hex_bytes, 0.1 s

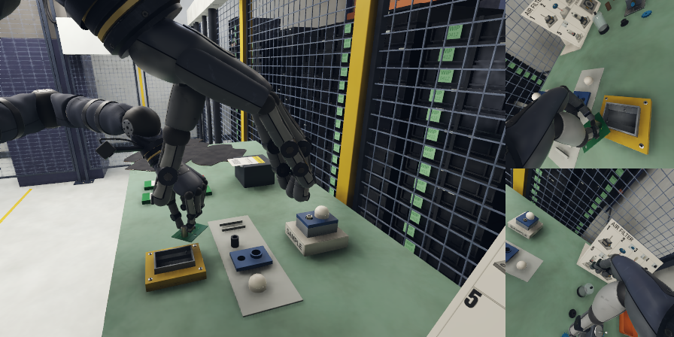R -22 105 245, 0 100 0, 97 0 25, 96, tips 15 -12 123, 21 106 124, 4 106 125, -13 107 122, -28 104 102. L -140 310 525, 0 100 1, -87 0 49, 2, tips 15 -35 125, 16 -59 126, 7 -45 64, -10 -41 58, -21 -41 53. Camera 390, 0 34 94, 100 0 0

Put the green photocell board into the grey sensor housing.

8008008008008008000008008008008008008008008008008008008008008008008857F78007E98089E0FFC800800800800800800800800800800800800800800800
